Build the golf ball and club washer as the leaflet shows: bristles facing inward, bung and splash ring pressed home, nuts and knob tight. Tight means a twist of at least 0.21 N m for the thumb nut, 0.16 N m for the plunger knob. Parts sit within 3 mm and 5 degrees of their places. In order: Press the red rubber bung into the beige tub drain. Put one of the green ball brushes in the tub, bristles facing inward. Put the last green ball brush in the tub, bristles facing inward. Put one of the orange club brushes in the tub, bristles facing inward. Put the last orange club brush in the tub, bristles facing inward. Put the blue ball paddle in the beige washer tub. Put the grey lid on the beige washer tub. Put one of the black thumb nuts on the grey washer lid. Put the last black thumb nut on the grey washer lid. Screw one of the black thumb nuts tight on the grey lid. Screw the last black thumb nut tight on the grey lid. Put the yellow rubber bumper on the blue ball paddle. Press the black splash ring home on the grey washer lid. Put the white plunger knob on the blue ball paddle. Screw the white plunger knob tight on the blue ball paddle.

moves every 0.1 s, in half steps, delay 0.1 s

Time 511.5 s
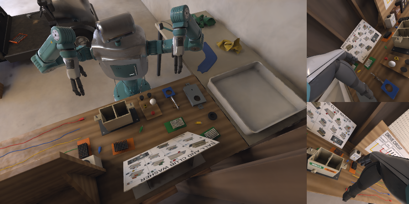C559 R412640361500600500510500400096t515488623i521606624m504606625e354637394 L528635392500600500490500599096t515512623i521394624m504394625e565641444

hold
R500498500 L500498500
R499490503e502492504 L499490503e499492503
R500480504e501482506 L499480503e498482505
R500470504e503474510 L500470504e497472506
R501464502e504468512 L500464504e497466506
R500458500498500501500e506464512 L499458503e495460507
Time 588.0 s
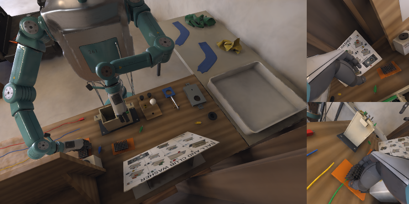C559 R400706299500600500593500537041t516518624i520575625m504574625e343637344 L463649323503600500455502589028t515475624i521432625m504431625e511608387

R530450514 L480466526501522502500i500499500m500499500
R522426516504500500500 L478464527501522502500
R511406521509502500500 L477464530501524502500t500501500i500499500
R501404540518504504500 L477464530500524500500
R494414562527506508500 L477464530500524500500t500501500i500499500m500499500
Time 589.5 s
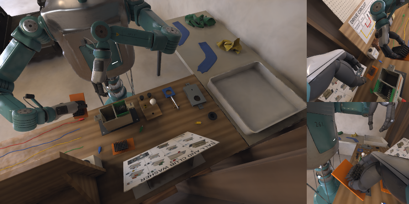C559 R405653341489578562598498520041t515518624i521574625m504574625e329624344 L447624343500600499511501599033t515477624i521429625m504429625e516597389

R541488517539510505500
R545492508536512504500
R548498502536512504500
R555502496538512503500
R558508490538512503500
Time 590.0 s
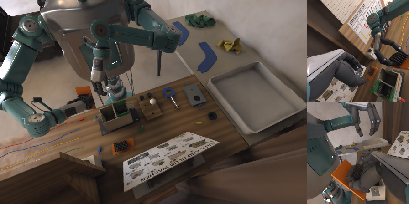C559 R416649345494552585600497509041t514518624i521574625m504575625e340631342 L446624343500600499511501599033t515477624i521429625m504429625e516597389

R561512484537512501500
R564516480535512502500
R568516478535512502500
R569518477535514502500
R568520478534512500500
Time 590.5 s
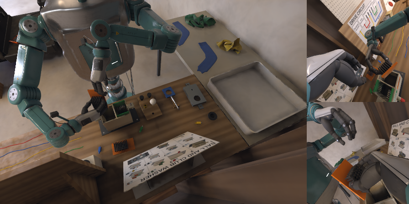C559 R433651340503521598600498497041t514518624i521574625m504575625e358638341 L446624343500600499511501599033t515477624i521429625m504429625e516597389

R559518483530510500500t504535490
R548512488523508501500
R526508493512506501500
R510502497
hold
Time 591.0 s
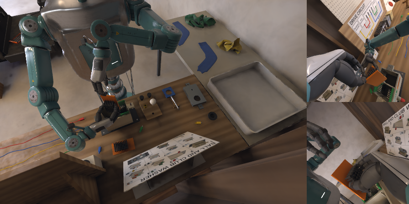C559 R445654337510500599599499490042t514517624i521574625m504574625e370640343 L446624343500600499511501599033t515477624i521429625m504429625e516597389

hold
Rt505536489i499478494m501486496
hold
hold
hold
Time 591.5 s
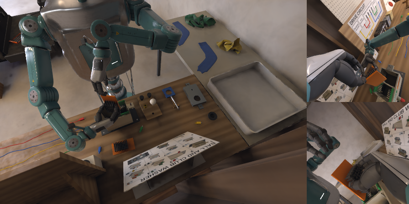C559 R446654337511501599599499489042t515517624i520574625m504574625e370640343 L446624343500600499511501599033t515477624i521429625m504429625e516597389

hold
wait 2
L500520500
L500540500
L498552501
L498552501501500502500
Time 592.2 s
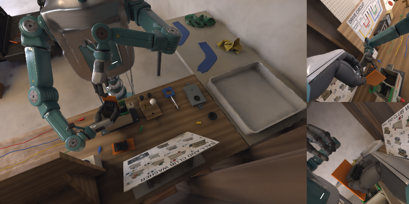C559 R445654337511501599599499489042t515517624i520574625m504574625e370640343 L446629343500600499511501599033t515477624i521429625m504429625e517601390

L497544499
L497536499
L499530498
L500526500
L500514500
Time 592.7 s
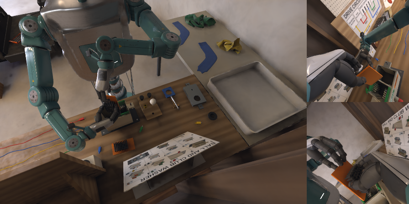C559 R445654337511501599599499489042t515517624i520574625m504574625e370640343 L446639343499600500511500599033t515477624i521429625m504429625e517608391

hold
hold
L500500500t500495500i500505500m500505500
hold
Lt500495500i500505500m500505500
Lt500496500i500505500m500505500
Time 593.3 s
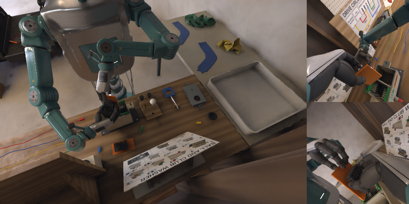C559 R445654337511501599599499489042t515517624i520574625m504574625e370640343 L446641343499600500511501599025t515473624i521434625m504433625e517608391

Lt500496500i500505500m500505500
Lt500496500i500505500m500505500
Lt500496500i500505500m500505500
Lt500496500i500505500m500505500
Lt500496500i500505500m500505500
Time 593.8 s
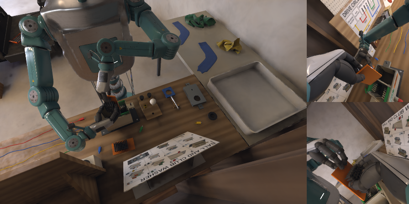C559 R445654337511501599599499489042t515517624i520574625m504574625e370640343 L446641343499600500511501599011t515467624i521441626m504441625e517608391

Lt500496500i500505500m500505500
Lt500495500i500506500m500505500
Lt500497500i500503500m500505500
Lt501488495i499508496m500504497
Lt503475489i498516492m501507495
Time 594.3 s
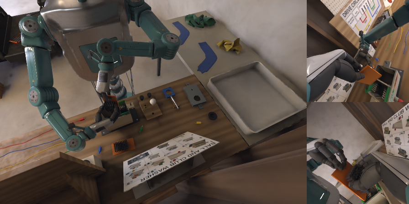C559 R445654337511501599599499489042t515517624i520574625m504574625e370640343 L446640343499600500511501599003t515464625i522446626m504446626e517608391

Lt504466482i498521488m501510493
Lt504468484
Li498522489m501511494
Rt502528493i500483496m500489497
R499500498t501510499i500494499m500496499
Rt500499500i500501500m500501500
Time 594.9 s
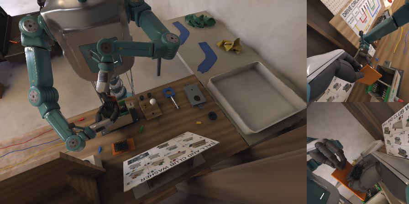C559 R445654337511501599599499489042t515516625i520574625m504574625e370640343 L446641343499600499511501599000t516461624i522447625m505446625e517608391

R501500497t500499500i500501500
R501500497t500499500i500502500m500502500
R501500497t500499500i500502500m500502500
R499500494t500495499i500506500m500506500
R497502477t500491499i500510500m500510500
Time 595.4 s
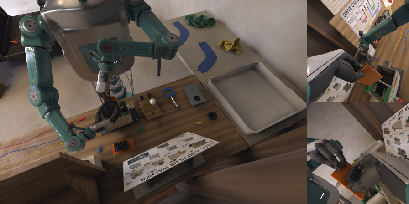C559 R445654336511501599599499489050t515513624i520578625m504578625e371640342 L446641343499600500511501599000t515462624i522447625m505446625e517608391

R495502455t500488500i500514500m500514500
R491498453t500489500i501513500m500513500
R480488479499504503500
R468478503497506504500t500497500e409514493
R458472515495508503500e391516498
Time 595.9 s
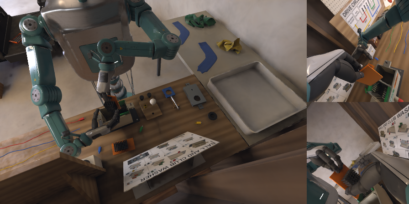C559 R441652329513502599599500487080t515499624i521594625m504594625e371636340 L446641343499600500511501599000t515462624i522447625m505446625e517608391

R452466520490508503500e387504505 L492502502500494500500
R441458526479510504500 L487506505500484500500
R438460519472508503500 L476510510500476500500
R445468502467506501500 L469512514499470498500
R458478484462502502500 L467514515499468498500e449490472
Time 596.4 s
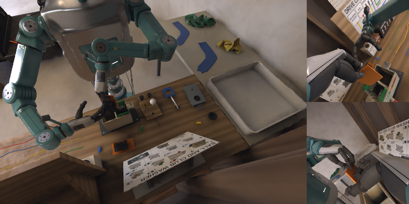C559 R428644333520522596598500480081t515499624i521594625m504594625e344633341 L441642345499600499495501600000t515462624i522447625m505446625e511609387

R466484473462500502500 L467514515500466500500e449474472
R466486470462498502500t500501500 L467512515500466500500e446470474
R467490472462498502500 L467512515502468499500e445474477
R474492475467498501500 L470510511502472499500t505468484e450478481
R478494480473500500500 L475508508500476500500e454484486
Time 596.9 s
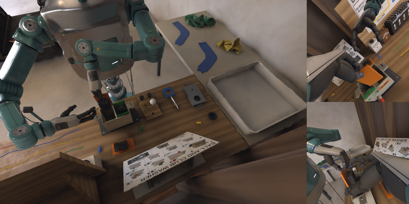C559 R420642326519550585598495481080t515499624i521594625m504594625e339626340 L434646348500600500469500595000t515462624i522447625m505446625e500604381

R486494487482500500500 L485506506500484500500e473490492
L493502504
hold
hold
hold
hold
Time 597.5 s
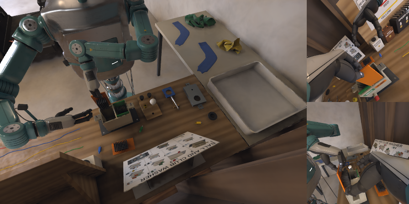C559 R417641324519559579598493482080t515499624i521594625m504594625e336624340 L431647349500600500460500592000t516461624i522447625m505446625e494601379

L500502500497500499500
L502506499497498499500e497492499
L502510499497496499500e497486499
L502510499496496500500e497484499
L500510500e497490499
L499510498497498499500
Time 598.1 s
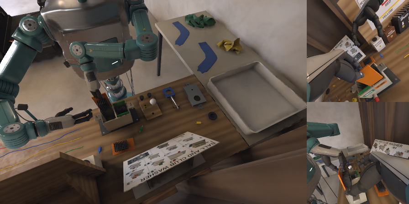C559 R417641324519558579598493482080t515499624i521594625m504594625e336624340 L431649349500600497458503591000t516461624i522447625m505446625e493599379

L499510498
L500510500
L500510500
L500512500
L500508500
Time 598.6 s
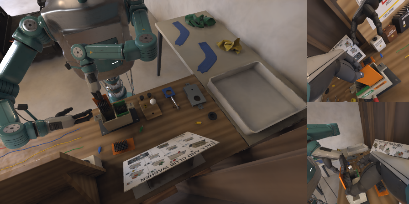C559 R417641324519558579598493482080t515499624i521594625m504594625e336624340 L431652349501600496457504590000t516461624i522447625m505446625e493600379

L500504500
hold
hold
L500502500
L500518500
L500538500
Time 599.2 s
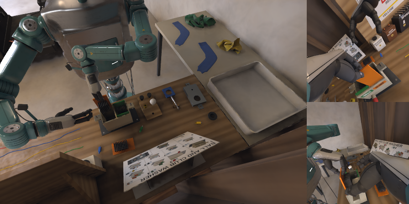C559 R417641324519558579598493482080t515499624i521594625m504594625e336624340 L431653349501600496457504590000t516461624i522447625m505446625e493602379

L498550501e497540504
L498552501e499554507
L498552501e500560509
L500554500e499562512
L501552502e501560515
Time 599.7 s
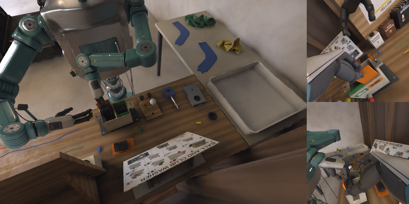C559 R417641324519558579598493482080t515499624i521594625m504594625e336624340 L431666349501600496457504590000t516461624i522447625m505446625e492615381

L500550504t506468484e500556518
L500540504e501546515
L501530502e499536512
L500522500e501528511
L500518500e500522509
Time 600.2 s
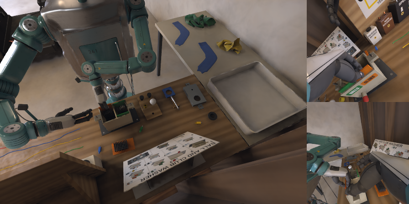C559 R417641324519558579598493482080t515499624i521594625m504594625e336624340 L431677349501600496457504590000t516461624i522447625m505446625e492626385

L500512500e501512506
Le499506503
L500500500
hold
hold
R489500497 Lt503483493i498511495m500506497
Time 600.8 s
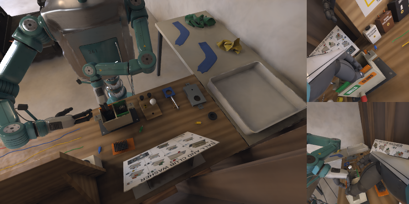C559 R417641324519558579598493482080t515499624i521594625m504594625e336624340 L431679350501600496457504590000t516461624i522447625m505446625e492628385

R477500491 L500498500t501500500i500501500m500501500e501512506
R465502484 Lt500501500i500499500m500499500e500518509
R459502481 L500498500t500501500i500499500m500498500
R454500481 L500498500t500501499i500498499m500498499
R453500479 L502492499t500499500i500500499m500500499
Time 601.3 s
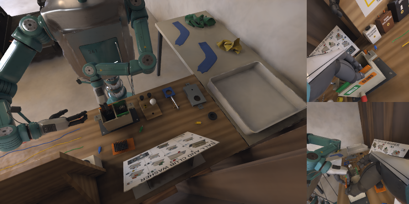C559 R410641320519558579598493482080t515499624i521594625m504594625e333623341 L431679350501600496457504590005t516464624i522445626m505444625e492630386

R456500480 L503464496t500505500i500493500m500495500
R463500481 L505440488500502504500t500504500i500495500m500496500
R470500486 L518452457499504516500t499509500i500490500m499491500
R480500492 L535482421501506529500t499503500i499497500m499497500
R491500496 L546504397501506536500t500507500i499493500m499493500
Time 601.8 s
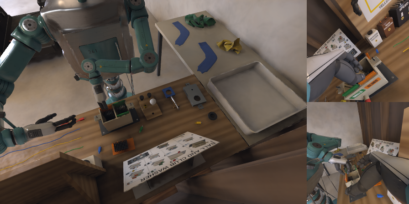C559 R400641316519558579598493482080t515499624i521594625m504594625e331621342 L433669343493600496459501591019t515471624i522437625m505437625e499627387

L548516389499508537500t500503500i499497500m499496500
L549520391498508530500t500508500i500492500m500492500e536504517
L547524396496508522500t500503500i500497500m500497500e517500507
L550532402491510509500t500507500i500493500m500493500e499498498
L549538409490510498500t500511500i500490500m500489500
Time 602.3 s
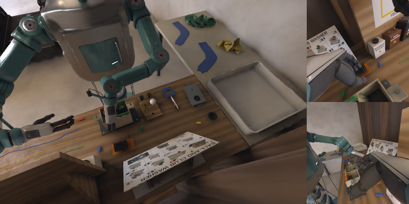C559 R399641316519558579598493482080t515499624i521594625m504594625e331621341 L444674316468595497466491594033t515477624i521429625m504429625e506627390

R498500501 L543536426490510489500t500516500i500485500m500485500
L532530445491508487500t500517500i500483500m500484500
L518518470493504490500
L508508489t500506500
hold
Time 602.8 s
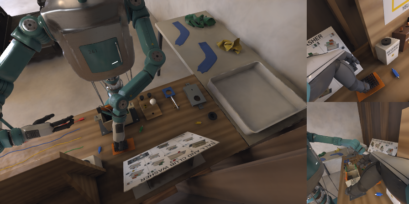C559 R399641316519558579598493482080t515499624i521594625m504594625e331621342 L453681301475597493473500596074t515498624i521408625m504409625e501627388

hold
hold
hold
hold
L497524499
L497552499
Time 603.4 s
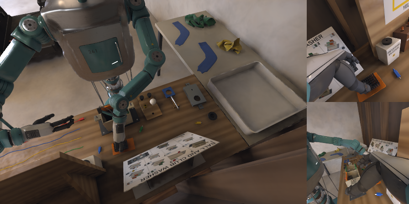C559 R399641316519558579598493482080t515499624i521594625m504594625e331621342 L453682301475597493472500596076t515499624i521408625m504408625e500628388

L498576501
L500584500
L500582500e469526505
L500570500
L503554501
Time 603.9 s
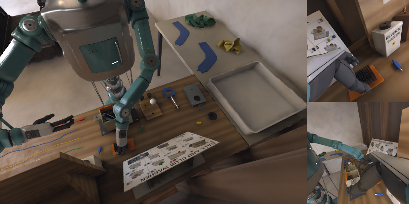C559 R399641316519558579598493482080t515499624i521594625m504594625e331621342 L453702301475597493473500596076t515499624i521408625m504408625e493635389

L501536502
L500518500
L500506500
hold
Lt500496500i500503500m500503500
